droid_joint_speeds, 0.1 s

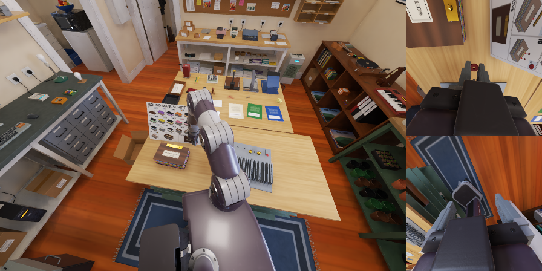R joints 50 10 22 120 0 28 -16, 254 -417 307, 1 -1 -100, -56 -83 0, 94. L joints 100 55 17 86 1 21 42, -11 608 120, 1 1 -100, 59 81 1, 19. Torso joints 908. Base. Head 80 53. Camera -48 74 921, 10 59 -80, 99 -17 0

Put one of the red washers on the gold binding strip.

[0.00, 0.00, 0.00, 0.00, 0.00, 0.00, 0.00, 0.00, 0.55, 0.20, -0.15, -0.36, 0.01, 0.31, 0.03, 1.00, 0.000, 0.000, 0.000, 0.00, 0.00, 0.00]
